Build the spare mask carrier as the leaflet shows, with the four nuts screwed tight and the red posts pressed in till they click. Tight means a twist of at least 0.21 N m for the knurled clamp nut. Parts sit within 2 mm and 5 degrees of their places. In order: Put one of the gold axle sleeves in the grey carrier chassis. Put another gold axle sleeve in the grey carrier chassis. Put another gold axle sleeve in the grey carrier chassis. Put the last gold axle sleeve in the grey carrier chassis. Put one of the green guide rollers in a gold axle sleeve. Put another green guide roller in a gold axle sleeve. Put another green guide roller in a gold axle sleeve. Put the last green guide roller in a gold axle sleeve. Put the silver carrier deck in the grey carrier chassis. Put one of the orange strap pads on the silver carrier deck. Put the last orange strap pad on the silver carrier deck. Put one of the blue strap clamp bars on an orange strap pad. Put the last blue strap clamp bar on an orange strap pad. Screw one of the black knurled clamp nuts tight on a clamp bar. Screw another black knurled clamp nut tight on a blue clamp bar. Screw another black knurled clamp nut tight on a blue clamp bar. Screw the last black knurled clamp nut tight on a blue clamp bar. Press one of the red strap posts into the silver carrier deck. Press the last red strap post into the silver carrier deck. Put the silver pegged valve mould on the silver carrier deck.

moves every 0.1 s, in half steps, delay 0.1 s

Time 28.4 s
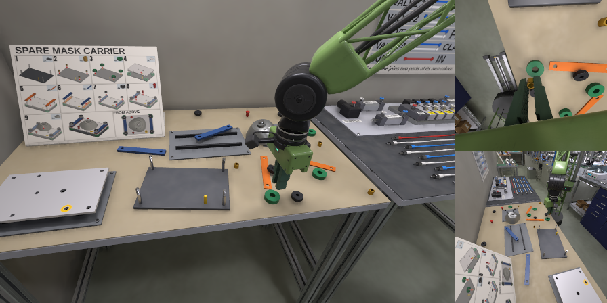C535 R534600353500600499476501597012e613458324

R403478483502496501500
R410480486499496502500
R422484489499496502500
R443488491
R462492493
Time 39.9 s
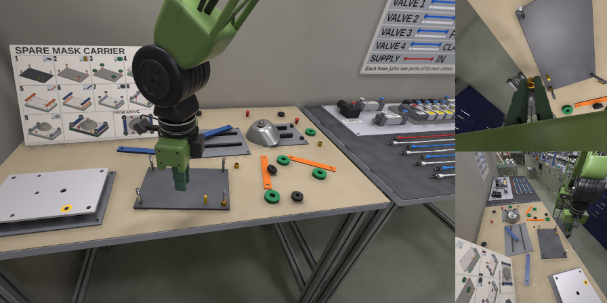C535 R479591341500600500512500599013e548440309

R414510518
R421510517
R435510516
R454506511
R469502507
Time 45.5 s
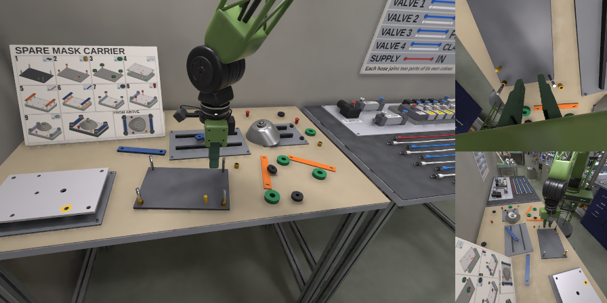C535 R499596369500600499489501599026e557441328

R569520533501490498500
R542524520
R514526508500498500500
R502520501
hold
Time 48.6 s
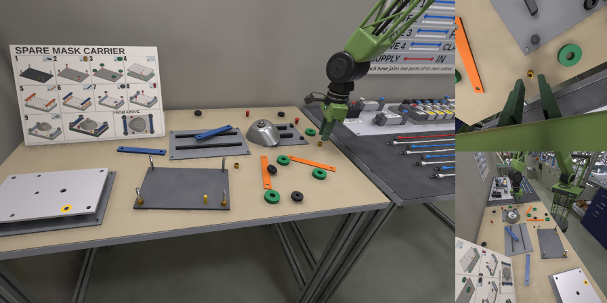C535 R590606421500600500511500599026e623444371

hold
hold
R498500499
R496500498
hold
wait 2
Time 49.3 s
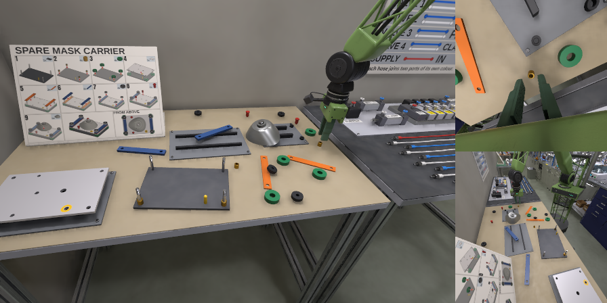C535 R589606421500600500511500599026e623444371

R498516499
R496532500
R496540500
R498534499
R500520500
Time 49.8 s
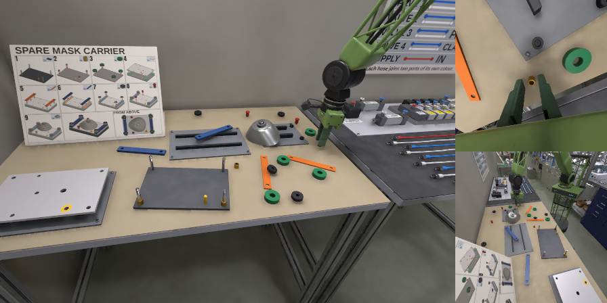C535 R589613421500600500511501599026e620449375

R500508500
hold
hold
R500500500500500500474
hold
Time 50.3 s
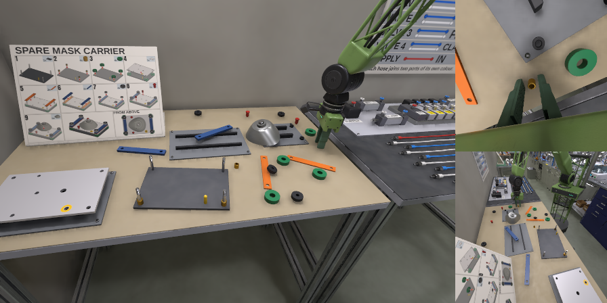C535 R589614421500600500511500599026e619449375

hold
hold
hold
hold
hold
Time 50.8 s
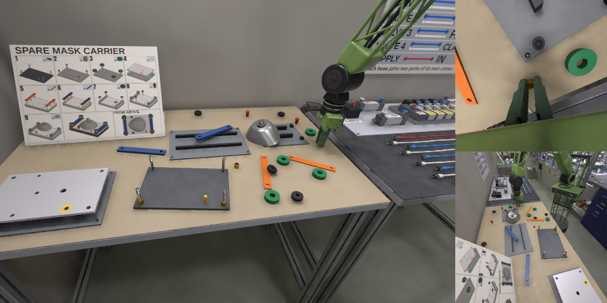C535 R589614421500600500511500599012e619449375

hold
R490480498
R475464492500498500500
R445466481500494500500
R416480473500492500500
R402488470500490500500
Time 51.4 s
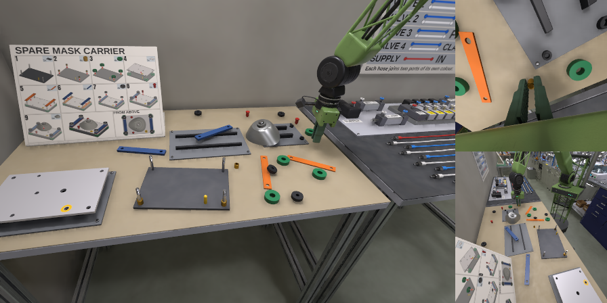C535 R580608418500600500508501600012e618446371

R400488469500490500500
R398488470500490500500
R398488468500490500500
R400488469499490502500
R400490469499490502500
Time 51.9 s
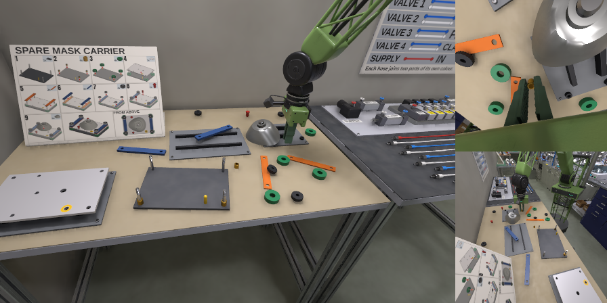C535 R553605410501600500499500600012e602449361

R399490466499490502500
R398488468502490501500
R400488469500490500500
R400490469499490502500
R400490469499490502500
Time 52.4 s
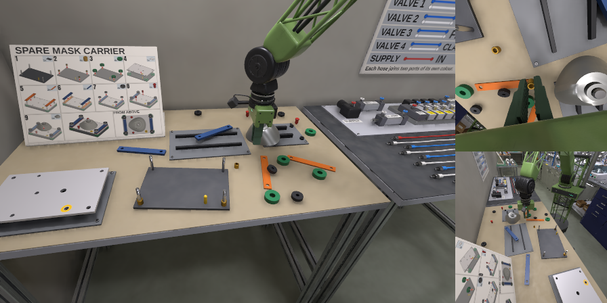C535 R525601401500600499489501599012e589453352

R400488469499490502500
R400488469500490500500
R400490469500490500500
R400488469499490502500
R400490469499490502500
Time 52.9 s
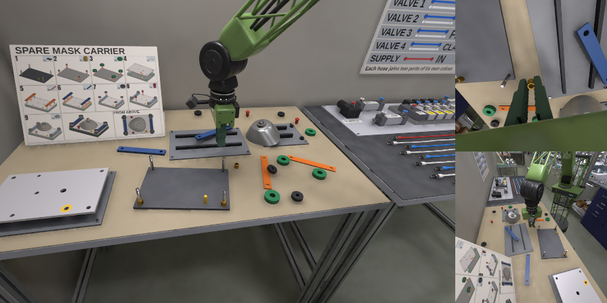C535 R498598392500600499480501598012e575461345

R398490468500490500500
R400490469502490501500
R400488469501490503500
R403488468499490502500
R408490472500490500500
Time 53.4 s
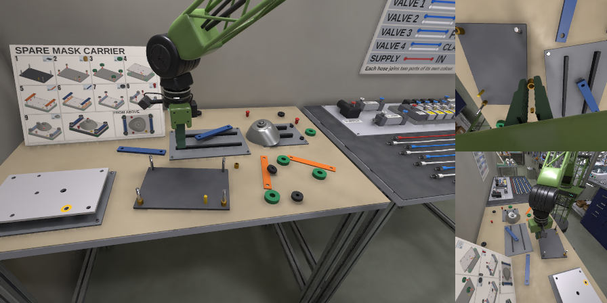C535 R471595383500600499470501596012e561473338

R418494474500492500500
R440494482499494502500
R462496488
R481498494
hold
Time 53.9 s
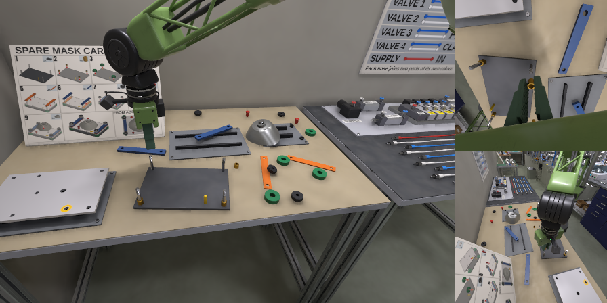C535 R454593377500600499465501594012e551485334

hold
hold
hold
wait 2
R498520499
R496538498503500499500
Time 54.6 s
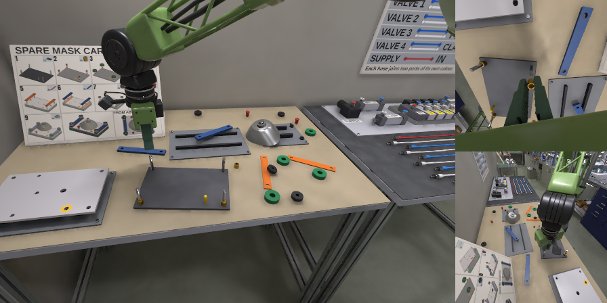C535 R454593377500600499465501594012e550486334

R498542499
R500534500
R500544500
R500560500
R500552500
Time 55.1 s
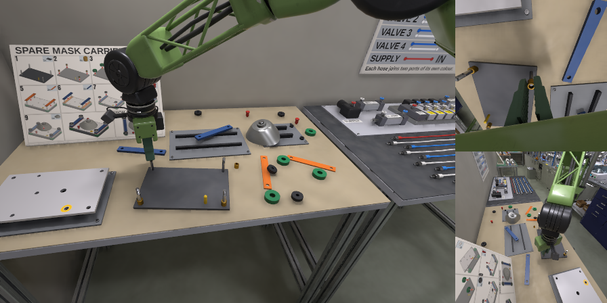C535 R453604377500600500465500594012e548491334

R500534500
R500518500
R500506500
hold
hold
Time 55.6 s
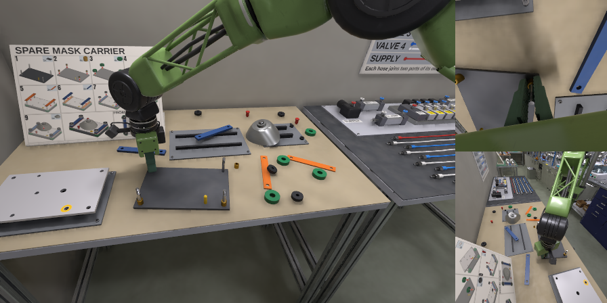C535 R453612377500600500465500594012e546495335

R500500500500500500514
R500500500500500500510
hold
hold
hold
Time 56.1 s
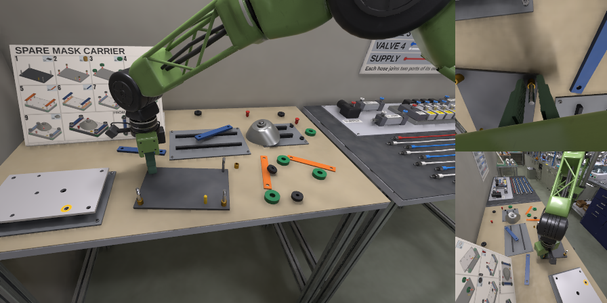C535 R453612377500600500465500594022e546495335

hold
R508482501
R523464503
R553458507
R582468511500502500504
R599472513
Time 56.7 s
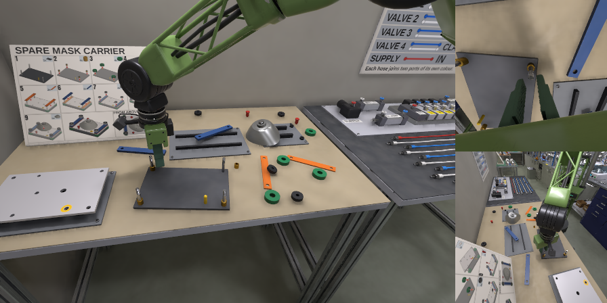C535 R461606379500600500465500594022e550487335

R599474511498502499500
R599478513498502499500
R600476514
R600474514501502498500
R600476514
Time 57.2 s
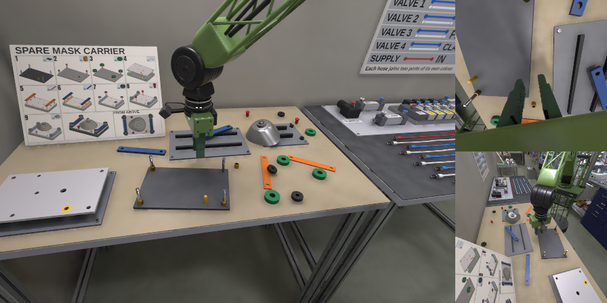C535 R491598383499600500467500595026e570463338

R599480511498502499500
R597488512498504499500
R573518511
R547548507
R521554502
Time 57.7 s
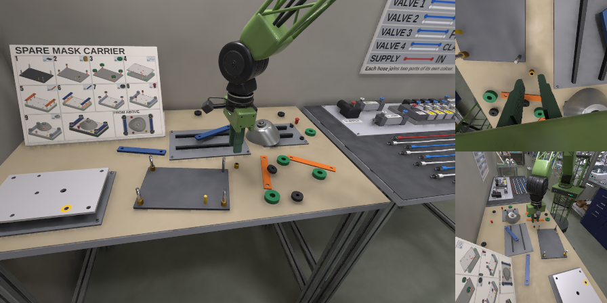C535 R512599386499600499469500595026e581453341

R506536500
R500518500
hold
R500500500
hold
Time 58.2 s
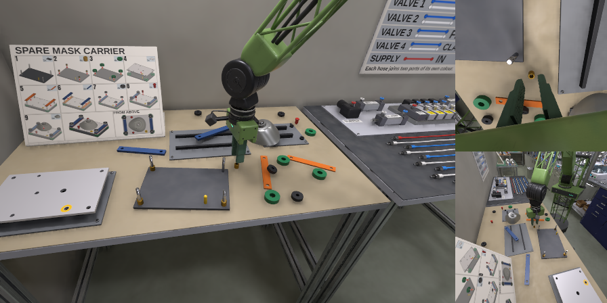C535 R514606386500600499469501595026e579457344

hold
R500518500502500501500
R499534502
R499540502
R500534500
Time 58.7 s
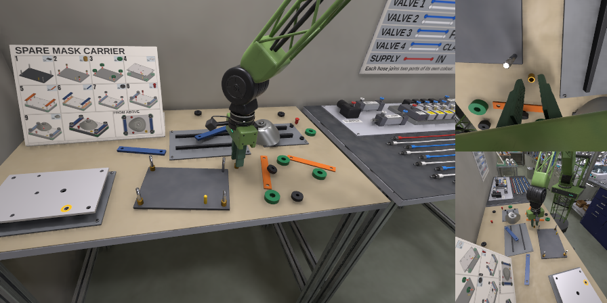C535 R513610386500600500469500595026e577459344

R500520500
R500508500501500498500
hold
hold
R500500500500500500474
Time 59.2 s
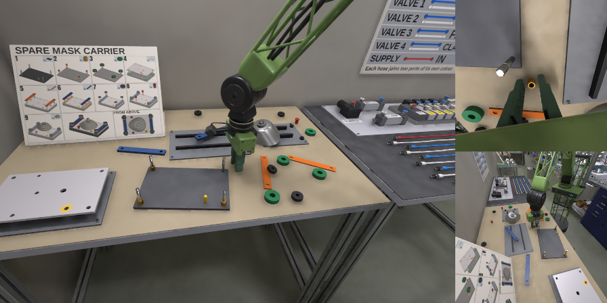C535 R514614386500600500469500595026e575462345

R500500500
hold
hold
hold
hold
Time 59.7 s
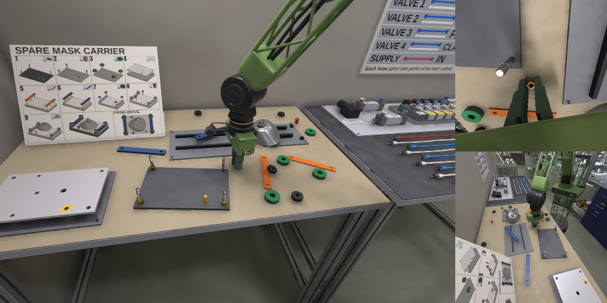C535 R514614386500600500469500595013e575462345

hold
hold
R500482500
R496460498
R487436490
R475426481500498500500
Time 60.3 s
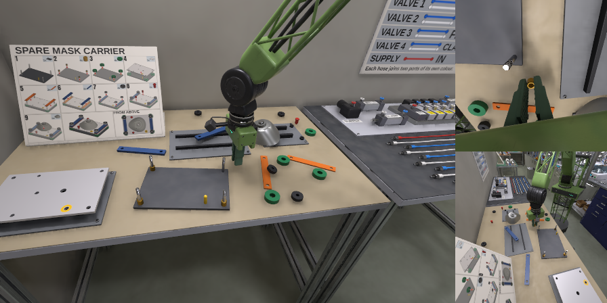C535 R513608386500600500469500595013e577459344

R466432473500494500500
R462450471498492499500
R467468475
R476480484499498502500
R489490491499498502500
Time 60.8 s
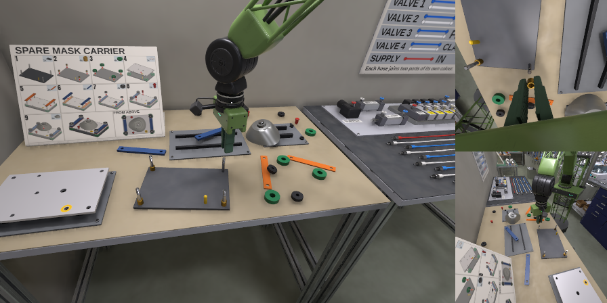C535 R504594379500600500465500594013e578453336

hold
hold
hold
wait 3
R497522501
R497540501503500499500
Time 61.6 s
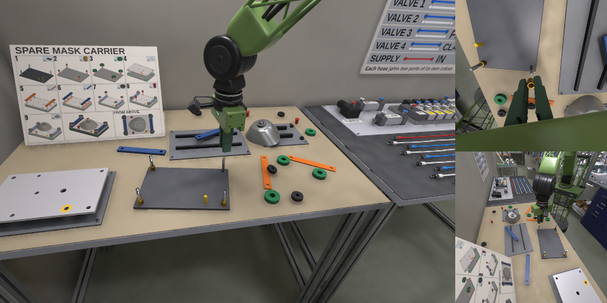C535 R504593378500600500465500593013e578452335

R497544501
R501532498
R502544501
R500558500
R500552500
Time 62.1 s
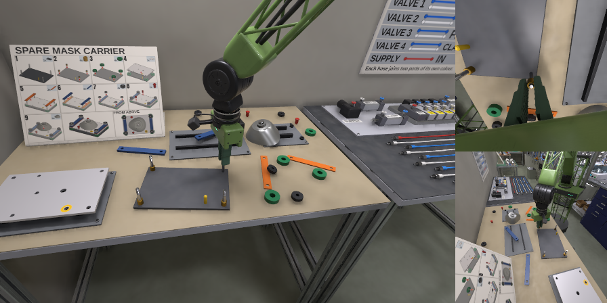C535 R504606379500600501465499594013e573458338

R500534500
R500518500
hold
hold
R500502500500500500514
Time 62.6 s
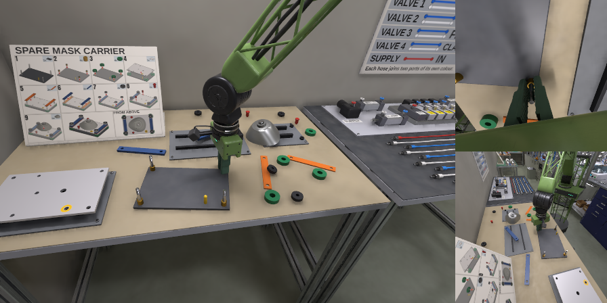C535 R503612379500600501465499593013e570463339

R500502500500500500509
R500502500
hold
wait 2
R506476502
R517456505
